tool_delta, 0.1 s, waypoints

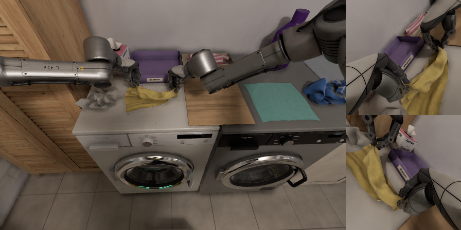R 12 500 590, -6 100 8, -59 -10 80, 0, tips 18 46 133, 25 60 135, 6 58 134, -11 54 131. L -166 459 573, 1 100 3, -38 3 -92, 0, tips 18 -46 132, 24 -61 134, 6 -61 134, -11 -58 132. Base. Head 0 49. Camera 548, 0 76 66, 100 0 0

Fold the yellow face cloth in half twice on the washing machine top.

R500500500500501491500t501515494i498489496m500496498r500500500 L517507507498501513500t501488495i499508497m500502499r500499500 B500500500 E502502
